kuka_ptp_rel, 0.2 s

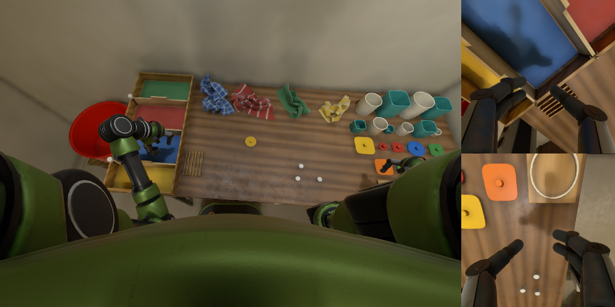R joints 75 7 110 40 -102 118, 259 -610 126, 0 0 -100, -100 -2 0, 45, tips 0 -32 146, 12 30 147, -12 30 147. L joints 23 -9 127 39 -103 118, 396 283 127, 0 1 -100, 61 -79 -1, 36, tips 0 27 145, 12 -26 146, -12 -26 146. Torso joints 657. Base. Head 0 69. Camera 88 -1 836, 36 0 -93, 0 -100 0

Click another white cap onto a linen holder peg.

R: GRIP(45.1)
L: PTP_REL {A1 -8.59, A2 -1.04, A3 0.54, A4 -0.96, A5 1.91, A6 1.68}
L: GRIP(35.8)
